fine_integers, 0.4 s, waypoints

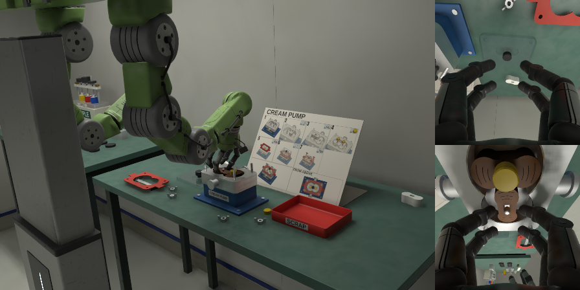R 492 36 970, 0 40 -92, -100 1 0, 33, tips 18 -24 146, 18 25 146, -18 24 147, -18 -24 146. L 468 227 1032, 37 0 -93, 1 100 0, 35, tips 19 25 147, 18 -25 147, -18 -25 147, -18 25 147. Base. Camera -457 -998 1465, 65 71 -29, 72 -69 -7
49226,3569,97003,-19809,20036,4165,3260,1841,-2408,14630,1842,2452,14627,-1842,2408,14672,-1842,-2421,14643,46831,22676,103171,85,27597,-48,3486,1856,2541,14650,1842,-2544,14663,-1842,-2513,14653,-1842,2545,14665,0,0,0

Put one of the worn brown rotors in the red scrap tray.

49166,3553,96143,-19796,20024,4154,942,1841,-1704,14628,1842,1745,14615,-1842,1734,14673,-1842,-1687,14645,46827,22690,103165,87,27598,-41,3514,1855,2559,14655,1842,-2512,14668,-1842,-2544,14661,-1842,2577,14673,-6,14,3
